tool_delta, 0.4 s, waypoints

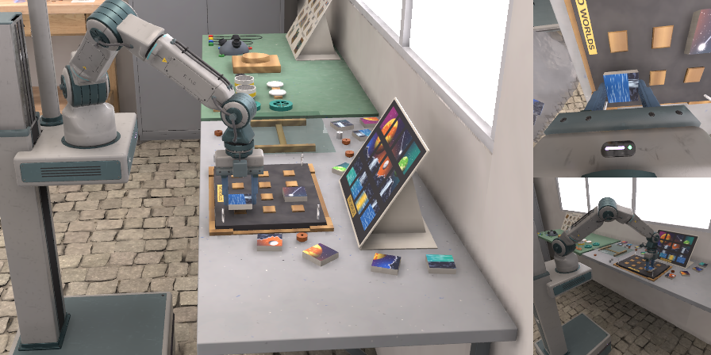R -64 770 1571, 0 100 0, 100 0 7, 55. Base. Camera 822, 0 41 91, 100 0 0

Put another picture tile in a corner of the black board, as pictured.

R501501506500500499492 B500500500
